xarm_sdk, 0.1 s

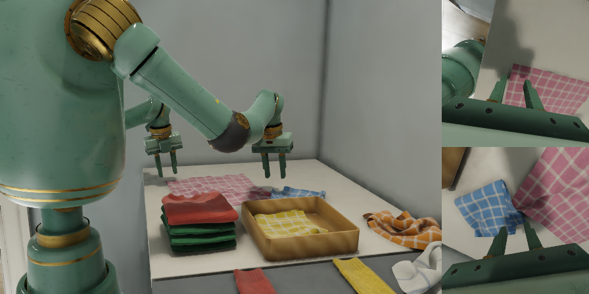R 562 -169 870, 17 -1 -98, -52 85 -10, 36. L 358 110 843, 15 1 -99, 95 -28 14, 36. Base. Camera -233 -977 1222, 58 78 -24, 81 -59 1
right.set_servo_cartesian([561.6, -169.1, 869.8, -174.2, 8.1, -147.9])
right.set_gripper_position(276)
left.set_servo_cartesian([357.5, 109.5, 843.1, 172.1, -2.8, 73.7])
left.set_gripper_position(276)
base.move(0.0, 0.0, 0.0)

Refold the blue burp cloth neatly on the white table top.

right.set_servo_cartesian([582.2, -173.6, 853.2, -173.8, 9.0, -150.3])
right.set_gripper_position(253)
left.set_servo_cartesian([357.5, 109.6, 843.0, 172.1, -2.7, 73.7])
base.move(0.1, 0.1, 0.0)
